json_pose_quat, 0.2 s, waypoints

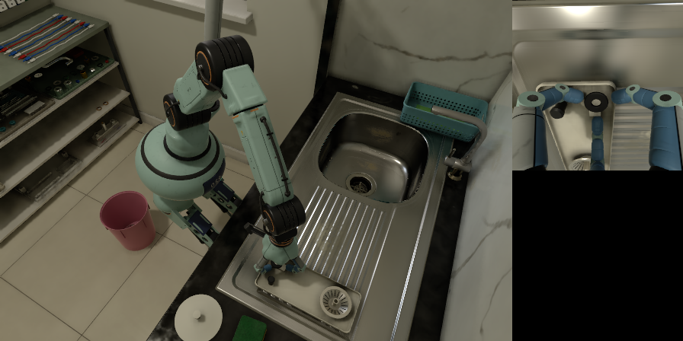R 410 -252 846, -1 1 -100, 52 86 0, 44, tips 0 -30 133, 26 14 131, -26 15 133. Base. Camera 548 -624 1714, -31 56 -77, 88 47 -1
{"arm": {"position": [0.410, -0.252, 0.846], "rotation": [0.004, -0.269, -0.963, -0.003], "gripper": 0.044, "thumb": [0.000, -0.030, 0.133], "index": [0.026, 0.014, 0.131], "middle": [-0.026, 0.015, 0.133]}, "base": [0.000, 0.000, 0.000]}

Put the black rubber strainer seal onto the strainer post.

{"arm": {"position": [0.410, -0.254, 0.847], "rotation": [-0.001, -0.319, -0.948, 0.001], "gripper": 0.047, "thumb": [0.000, -0.031, 0.133], "index": [0.029, 0.018, 0.137]}}
